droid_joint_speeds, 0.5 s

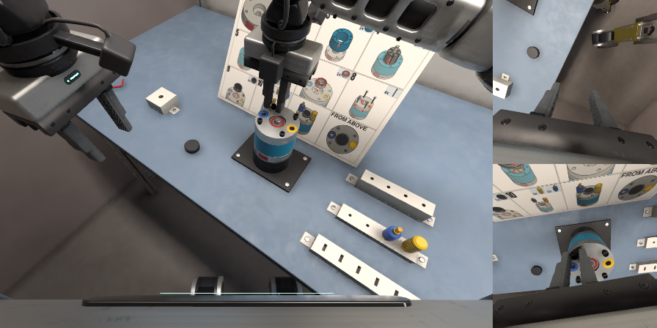R joints 83 23 -78 95 -96 99 102, 441 -54 145, 0 0 -100, -51 -86 -1, 16. L joints 106 60 -92 132 -76 93 -38, 313 199 195, 0 0 -100, -93 36 0, 50. Torso joints 382. Base. Head 0 57. Camera 110 0 441, 54 0 -84, 0 -100 0

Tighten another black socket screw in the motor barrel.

[0.02, 0.00, -0.03, -0.01, 0.02, -0.02, -1.16, 0.86, 0.00, 0.00, 0.00, 0.00, 0.00, 0.00, 0.00, 0.54, 0.000, 0.000, 0.000, 0.000, 0.00, 0.00]
